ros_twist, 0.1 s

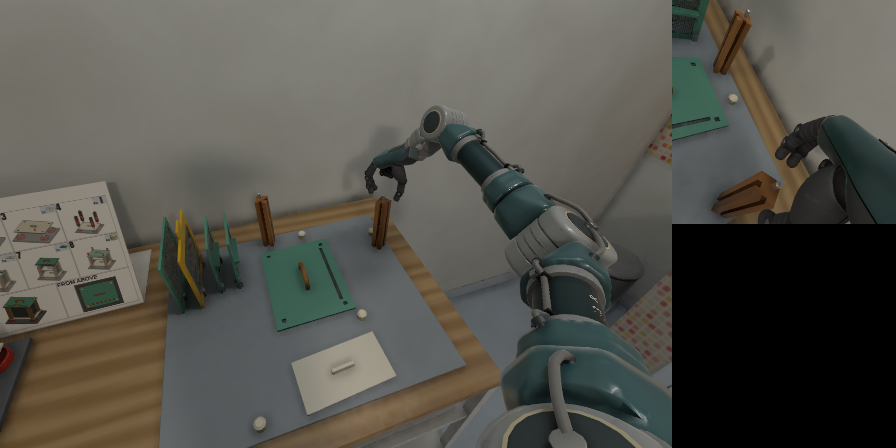R 599 -520 199, 0 0 -100, 94 34 0, 52, tips 15 13 124, 24 80 126, 7 80 125, -10 40 66, -22 39 60. Base. Head -34 41. Camera 123 -54 668, 62 -42 -66, -56 -83 0

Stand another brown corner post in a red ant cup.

twist: {linear: {x: 0.000, y: -0.002, z: -0.068}, angular: {x: 0.00, y: 0.00, z: 0.00}}
gripper: {position: 0.052}
thumb: {thumb_x: 0.000, thumb_y: 0.000, thumb_z: 0.000}
index: {index_x: 0.000, index_y: 0.000, index_z: 0.000}
middle: {middle_x: 0.000, middle_y: 0.000, middle_z: 0.000}
ring: {ring_x: 0.000, ring_y: 0.000, ring_z: 0.000}
little: {little_x: 0.000, little_y: 0.000, little_z: 0.000}
cmd_vel: {linear: {x: 0.000, y: 0.000}, angular: {z: 0.00}}
head: {pan: 0.00, tilt: 0.00}
